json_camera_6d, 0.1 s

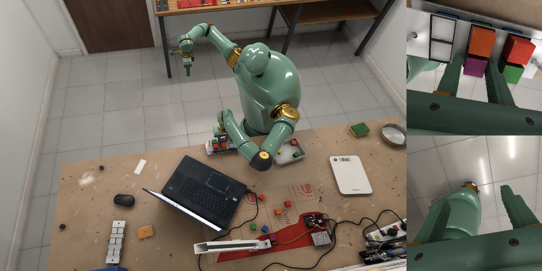R -100 -412 1580, 0 53 85, -17 -84 52, 68. L 110 25 1409, 0 54 84, -99 14 -8, 31. Base. Camera 2036, 0 -53 -85
{"right": {"position": [-0.100, -0.412, 1.580], "rotation": [-0.985, 0.145, -0.089, -0.170, -0.838, 0.518], "gripper": 0.068}, "left": {"position": [0.110, 0.025, 1.409], "rotation": [0.159, 0.830, -0.534, -0.987, 0.135, -0.084], "gripper": 0.031}, "base": [0.000, 0.000, 0.000]}

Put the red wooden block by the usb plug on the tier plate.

{"right": {"position": [-0.100, -0.412, 1.580], "rotation": [-0.985, 0.145, -0.089, -0.170, -0.838, 0.518], "gripper": 0.068}, "left": {"position": [0.111, 0.016, 1.388], "rotation": [0.150, 0.831, -0.535, -0.989, 0.128, -0.080], "gripper": 0.031}, "base": [0.000, 0.000, 0.000]}
